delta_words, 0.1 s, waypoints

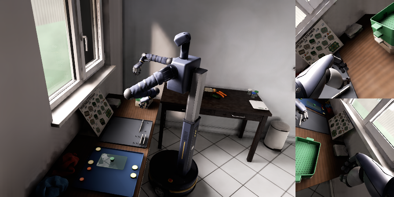R -71 831 2226, 0 100 0, -77 0 -64, 14, tips 15 32 125, 21 61 125, 4 61 126, -12 62 122, -28 63 109. L 16 990 1754, 0 100 1, 98 0 -22, 19, tips 15 -30 125, 24 -64 125, 6 -64 125, -9 -41 66, -21 -39 60. Base. Camera 1119, 2 45 89, 100 -5 0

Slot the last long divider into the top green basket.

R left 1 close 1t500500500i500500501m500500500r500500500l500500500 L right 9 down 19 near 49 tipaway 0 open 1t499501499i500500500m500500500l500500500 B500500500
